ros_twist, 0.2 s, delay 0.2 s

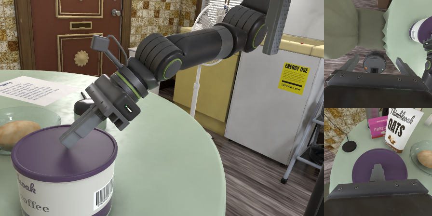R 720 -338 141, 72 -24 -65, -31 -95 0, 0. L 619 -18 345, 0 0 -100, 0 -100 0, 110. Camera 928 44 386, -69 -61 -39, -69 72 10

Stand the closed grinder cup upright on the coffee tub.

right_twist: {linear: {x: -0.153, y: -0.105, z: 0.043}, angular: {x: 0.02, y: 0.03, z: -0.23}}
right_gripper: {position: 0.040}
left_twist: {linear: {x: -0.005, y: 0.000, z: 0.004}, angular: {x: 0.00, y: 0.00, z: 0.00}}
left_gripper: {position: 0.110}
